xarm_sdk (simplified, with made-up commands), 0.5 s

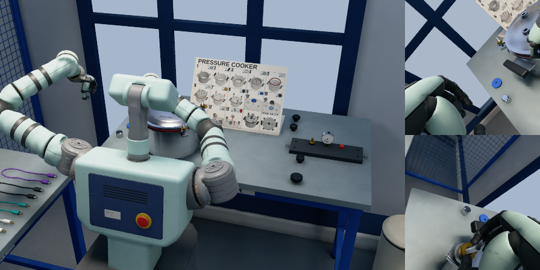R 509 196 1008, -9 -8 -99, 63 76 -12, 9, tips 15 24 91, 15 53 92, 6 38 53. L 464 378 1116, 0 0 -100, -100 0 0, 18, tips 14 -18 91, 14 -60 92, 5 -37 63. Base. Camera -950 -513 1924, 81 26 -52, 29 -96 -1
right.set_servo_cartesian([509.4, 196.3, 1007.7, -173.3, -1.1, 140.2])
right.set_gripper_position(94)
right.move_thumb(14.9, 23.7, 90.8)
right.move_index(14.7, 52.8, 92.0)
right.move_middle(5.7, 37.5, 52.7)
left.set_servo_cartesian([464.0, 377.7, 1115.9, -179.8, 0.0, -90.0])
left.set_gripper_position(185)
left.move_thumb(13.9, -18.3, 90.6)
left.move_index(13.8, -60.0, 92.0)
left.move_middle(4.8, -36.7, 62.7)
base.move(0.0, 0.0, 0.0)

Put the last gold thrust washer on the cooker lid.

right.set_servo_cartesian([509.3, 195.9, 1008.6, -173.2, -1.1, 141.7])
right.set_gripper_position(142)
right.move_thumb(14.9, 20.0, 90.7)
right.move_index(15.0, 55.1, 92.2)
right.move_middle(5.7, 37.0, 53.4)
left.set_servo_cartesian([464.0, 377.6, 1116.0, -179.9, 0.0, -90.0])
left.move_thumb(13.1, -18.0, 90.6)
left.move_index(13.6, -59.9, 92.0)
left.move_middle(4.8, -36.5, 62.3)
